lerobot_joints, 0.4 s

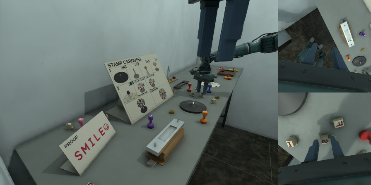R joints 63 66 -77 76 -98 76 -38, 470 -468 39, -1 0 -100, 74 -67 -1, 32. L joints 114 33 -97 77 -72 101 -106, 521 190 350, 0 0 -100, 50 -87 0, 40. Torso joints 431. Base. Camera 553 446 374, 32 -87 -37, -94 -34 -2
{"right_j1.pos": 63.0, "right_j2.pos": 65.5, "right_j3.pos": -77.2, "right_j4.pos": 76.4, "right_j5.pos": -97.7, "right_j6.pos": 76.2, "right_j7.pos": -37.5, "right_grip.pos": 29, "left_j1.pos": 114.2, "left_j2.pos": 33.1, "left_j3.pos": -96.8, "left_j4.pos": 76.8, "left_j5.pos": -71.6, "left_j6.pos": 100.8, "left_j7.pos": -106.0, "left_grip.pos": 36, "t1.pos": 430.6, "forward.pos": 0.0, "left.pos": 0.0, "turn_left.pos": 0.0}

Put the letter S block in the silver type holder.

{"right_j1.pos": 61.5, "right_j2.pos": 64.9, "right_j3.pos": -77.5, "right_j4.pos": 75.5, "right_j5.pos": -98.1, "right_j6.pos": 74.2, "right_j7.pos": -37.6, "right_grip.pos": 29, "left_j1.pos": 114.2, "left_j2.pos": 33.1, "left_j3.pos": -96.8, "left_j4.pos": 76.8, "left_j5.pos": -71.6, "left_j6.pos": 100.8, "left_j7.pos": -106.0, "left_grip.pos": 36, "t1.pos": 430.6, "forward.pos": 0.0, "left.pos": 0.0, "turn_left.pos": 0.0}
